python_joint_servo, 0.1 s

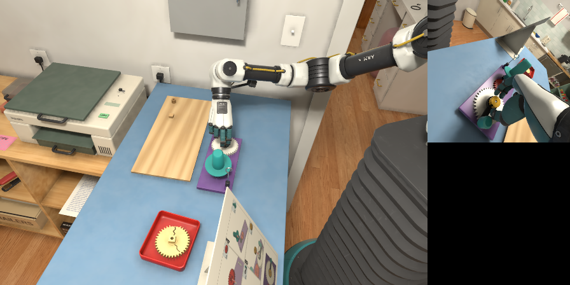R joints 20 43 77 80 -93 -78, 433 -415 56, 2 4 -100, 28 96 4, 31, tips 14 24 124, 24 70 125, 6 70 125, -10 40 66, -22 39 59. Torso joints 441. Base. Camera 700 273 783, -22 -67 -71, -95 30 2
arm.servo_j([0.342, 0.755, 1.348, 1.393, -1.617, -1.363])
arm.gripper.move(0.031)
arm.move_thumb(0.014, 0.024, 0.124)
arm.move_index(0.024, 0.070, 0.125)
arm.move_middle(0.006, 0.070, 0.125)
arm.move_ring(-0.010, 0.040, 0.066)
arm.move_little(-0.022, 0.039, 0.059)
torso.move(0.441)
base.move(0.000, 0.000, 0.000)

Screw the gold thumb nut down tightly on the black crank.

arm.servo_j([0.339, 0.755, 1.350, 1.393, -1.615, -1.361])
arm.gripper.move(0.022)
arm.move_thumb(0.015, 0.033, 0.124)
arm.move_index(0.024, 0.065, 0.125)
arm.move_middle(0.006, 0.061, 0.125)
arm.move_little(-0.021, 0.039, 0.059)
